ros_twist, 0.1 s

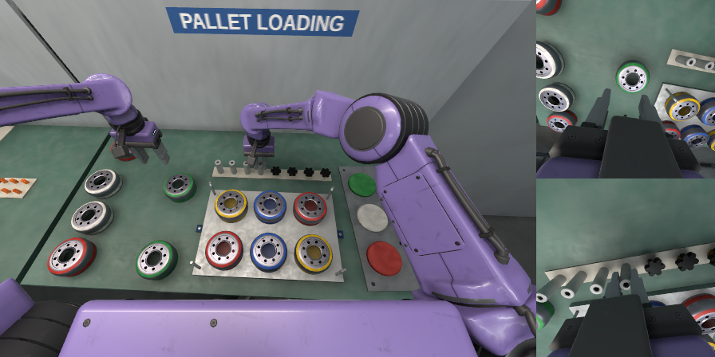R 558 28 57, 0 0 -100, -4 -100 0, 20. L 495 329 171, 0 0 -100, -4 -100 0, 52. Base. Head 0 57. Camera 120 0 647, 54 0 -84, 0 -100 0

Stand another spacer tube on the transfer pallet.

right_twist: {linear: {x: 0.000, y: -0.005, z: 0.070}, angular: {x: 0.00, y: 0.00, z: 0.00}}
right_gripper: {position: 0.009}
left_twist: {linear: {x: 0.000, y: 0.000, z: 0.000}, angular: {x: 0.00, y: 0.00, z: 0.00}}
left_gripper: {position: 0.052}
cmd_vel: {linear: {x: 0.000, y: 0.000}, angular: {z: 0.00}}
head: {pan: 0.00, tilt: 0.00}
